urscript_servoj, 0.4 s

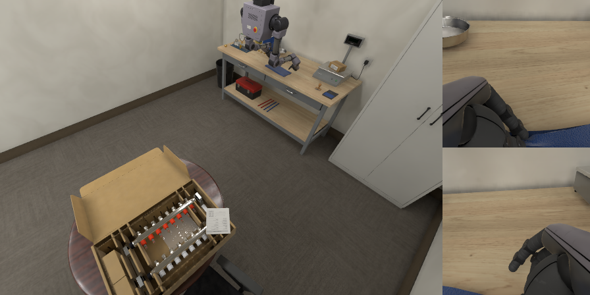R joints 2 -4 87 26 -51 14, 506 -136 214, 4 61 -79, 98 -17 -8, 25, tips 15 19 124, 23 73 126, 5 44 74, -11 40 66, -27 37 60. L joints 11 0 72 32 -55 8, 515 151 176, -13 -61 -78, -97 -7 22, 0, tips 11 -40 125, 21 -51 126, 5 -45 63, -12 -43 57, -28 -40 51. Torso joints 697. Base. Camera -1493 -1449 1338, 39 53 -75, 81 -59 1
servoj([0.0428, -0.0720, 1.5146, 0.4462, -0.8851, 0.2387]) # right
rq_move(189) # right
set_thumb([0.015, 0.019, 0.124]) # right
set_index([0.023, 0.073, 0.126]) # right
set_middle([0.005, 0.044, 0.074]) # right
set_ring([-0.011, 0.040, 0.066]) # right
set_little([-0.027, 0.037, 0.060]) # right
servoj([0.1927, -0.0044, 1.2601, 0.5619, -0.9631, 0.1472]) # left
rq_move(255) # left
set_thumb([0.011, -0.040, 0.125]) # left
set_index([0.021, -0.051, 0.126]) # left
set_middle([0.005, -0.045, 0.063]) # left
set_ring([-0.012, -0.043, 0.057]) # left
set_little([-0.028, -0.040, 0.051]) # left
set_torso([0.697])
set_base([0.000, 0.000, 0.0000])

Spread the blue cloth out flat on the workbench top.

set_ring([-0.012, 0.040, 0.065]) # right
servoj([0.1911, -0.0024, 1.2572, 0.5739, -0.9413, 0.1295]) # left
set_thumb([0.015, -0.031, 0.125]) # left
set_index([0.022, -0.063, 0.127]) # left
set_middle([0.005, -0.044, 0.070]) # left
set_ring([-0.012, -0.040, 0.062]) # left
set_little([-0.027, -0.038, 0.056]) # left
set_base([0.000, 0.000, -0.0002])
